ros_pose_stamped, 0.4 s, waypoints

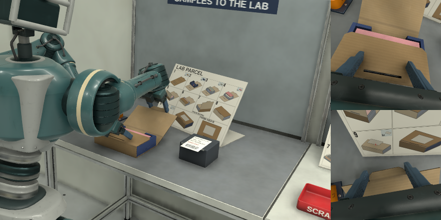R 718 -129 101, 49 -10 -87, -20 -98 0, 79. L 444 -73 67, 76 -15 -63, -20 -98 0, 95. Base. Camera -746 -704 665, 88 33 -34, 36 -93 6
right_pose: {position: {x: 0.7178, y: -0.1292, z: 0.1008}, orientation: {x: 0.961, y: -0.098, z: 0.258, w: 0.026}}
right_gripper: {position: 0.0792}
left_pose: {position: {x: 0.4438, y: -0.0732, z: 0.0666}, orientation: {x: 0.899, y: -0.090, z: 0.425, w: 0.043}}
left_gripper: {position: 0.0950}
base: {forward: 0.0000, left: 0.0000, turn_left: 0.000}

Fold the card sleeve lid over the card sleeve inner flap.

right_pose: {position: {x: 0.7028, y: -0.1262, z: 0.1138}, orientation: {x: 0.960, y: -0.100, z: 0.259, w: 0.028}}
right_gripper: {position: 0.0754}
left_pose: {position: {x: 0.4421, y: -0.0725, z: 0.0608}, orientation: {x: 0.903, y: -0.089, z: 0.417, w: 0.043}}
base: {forward: 0.0000, left: -0.0001, turn_left: 0.000}
